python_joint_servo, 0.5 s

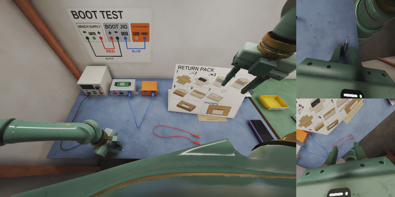R joints 130 88 -100 138 -120 134 -129, 277 -351 354, 0 0 -100, -74 -67 0, 50. L joints 78 43 -125 121 81 -48 -30, 243 123 19, -23 -34 -91, -83 56 0, 28. Torso joints 375. Base. Head -13 55. Camera 123 -16 601, 56 -13 -82, -22 -97 0
right.servo_j([2.276, 1.539, -1.742, 2.407, -2.086, 2.334, -2.255])
right.gripper.move(0.050)
left.servo_j([1.360, 0.745, -2.175, 2.119, 1.412, -0.834, -0.516])
left.gripper.move(0.028)
torso.move(0.375)
base.move(0.000, 0.000, 0.000)
head.move(-0.226, 0.961)

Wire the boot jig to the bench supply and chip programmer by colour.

left.servo_j([1.356, 0.739, -2.177, 2.109, 1.418, -0.831, -0.534])
left.gripper.move(0.000)
